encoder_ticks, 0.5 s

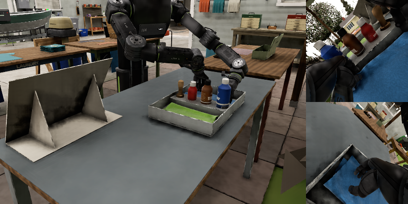R joints 57 15 -81 79 80 -63 -47, 452 53 856, 3 -14 -99, -25 96 -14, 30, tips 12 18 104, 18 60 105, 3 60 105, -11 61 102, -24 62 92. L joints 55 14 -64 36 110 -54 -83, 613 64 834, 4 -21 -98, -22 95 -21, 0, tips 16 -41 101, 18 -53 107, 3 -47 105, -11 -42 102, -23 -44 92. Torso joints 793. Base. Camera 1243 -851 1260, -74 56 -37, 61 79 0
2699,2214,1123,2945,2956,1336,1510,30,12,18,104,18,60,105,3,60,105,-11,61,102,-24,62,92,2679,2212,1319,2459,3297,1428,1100,0,16,-41,101,18,-53,107,3,-47,105,-11,-42,102,-23,-44,92,793,0,0,2048

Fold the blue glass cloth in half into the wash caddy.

2689,2209,1132,2943,2968,1346,1494,30,13,18,104,18,60,105,3,60,105,-11,62,102,-23,62,92,2679,2212,1319,2459,3297,1429,1100,0,19,-71,79,16,-24,93,4,-36,99,-11,-43,102,-23,-44,92,793,0,0,2048
